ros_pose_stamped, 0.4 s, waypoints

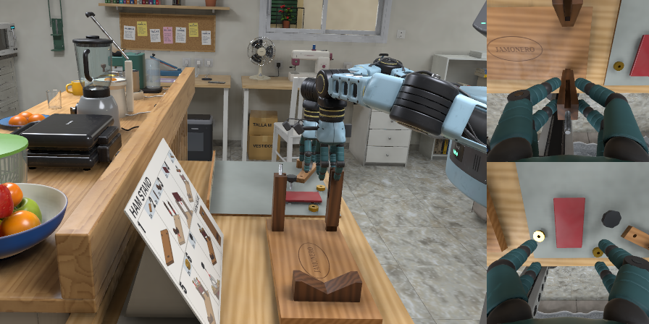R 436 -304 133, 0 0 -100, 3 -100 0, 84, tips 19 -50 131, 19 50 131, -19 49 131, -19 -49 131. L 429 -63 190, -3 0 -100, 1 -100 0, 18, tips 19 17 131, 19 -17 131, -19 -20 132, -19 20 132. Base. Camera 646 1018 573, -1 -95 -32, -100 0 3
right_pose: {position: {x: 0.4361, y: -0.3041, z: 0.1328}, orientation: {x: -1.000, y: -0.014, z: 0.001, w: 0.001}}
right_gripper: {position: 0.0838}
right_thumb: {thumb_x: 0.0189, thumb_y: -0.0501, thumb_z: 0.1311}
right_index: {index_x: 0.0186, index_y: 0.0499, index_z: 0.1310}
right_middle: {middle_x: -0.0186, middle_y: 0.0495, middle_z: 0.1313}
right_ring: {ring_x: -0.0186, ring_y: -0.0494, ring_z: 0.1313}
left_pose: {position: {x: 0.4286, y: -0.0627, z: 0.1896}, orientation: {x: 1.000, y: 0.007, z: -0.014, w: 0.000}}
left_gripper: {position: 0.0181}
left_thumb: {thumb_x: 0.0186, thumb_y: 0.0171, thumb_z: 0.1307}
left_index: {index_x: 0.0186, index_y: -0.0172, index_z: 0.1312}
left_middle: {middle_x: -0.0186, middle_y: -0.0196, middle_z: 0.1317}
left_ring: {ring_x: -0.0186, ring_y: 0.0197, ring_z: 0.1317}
base: {forward: 0.0000, left: 0.0000, turn_left: 0.000}

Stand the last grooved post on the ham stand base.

right_pose: {position: {x: 0.4362, y: -0.3039, z: 0.1328}, orientation: {x: -1.000, y: -0.014, z: 0.001, w: 0.001}}
right_gripper: {position: 0.0839}
right_thumb: {thumb_x: 0.0189, thumb_y: -0.0502, thumb_z: 0.1311}
right_index: {index_x: 0.0186, index_y: 0.0500, index_z: 0.1316}
right_middle: {middle_x: -0.0186, middle_y: 0.0498, middle_z: 0.1313}
right_ring: {ring_x: -0.0186, ring_y: -0.0498, ring_z: 0.1312}
left_pose: {position: {x: 0.4283, y: -0.0624, z: 0.1840}, orientation: {x: 1.000, y: 0.007, z: -0.014, w: 0.000}}
left_gripper: {position: 0.0180}
left_thumb: {thumb_x: 0.0186, thumb_y: 0.0168, thumb_z: 0.1304}
left_index: {index_x: 0.0186, index_y: -0.0174, index_z: 0.1307}
left_middle: {middle_x: -0.0186, middle_y: 0.0183, middle_z: 0.1097}
left_ring: {ring_x: -0.0186, ring_y: -0.0182, ring_z: 0.1097}
